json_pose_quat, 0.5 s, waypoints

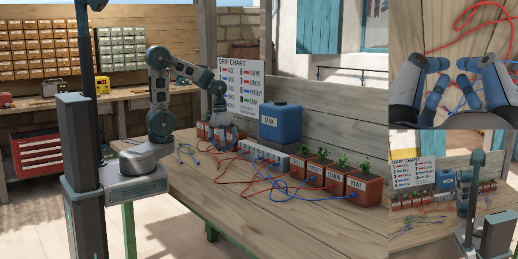R 459 -18 965, 3 -12 -99, 80 -59 9, 23, tips 0 -21 158, 21 0 157, 0 21 158, -21 0 157. Base. Camera -435 -1427 1466, 45 86 -24, 88 -48 -3
{"arm": {"position": [0.459, -0.018, 0.965], "rotation": [0.060, 0.890, 0.451, -0.016], "gripper": 0.023, "thumb": [0.000, -0.021, 0.158], "index": [0.021, 0.000, 0.157], "middle": [0.000, 0.021, 0.158], "ring": [-0.021, 0.000, 0.157]}, "base": [0.000, 0.000, 0.000]}

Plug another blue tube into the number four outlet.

{"arm": {"position": [0.422, 0.165, 0.963], "rotation": [0.000, 0.962, 0.275, 0.000], "gripper": 0.024, "middle": [0.000, 0.022, 0.158], "ring": [-0.022, 0.000, 0.157]}}
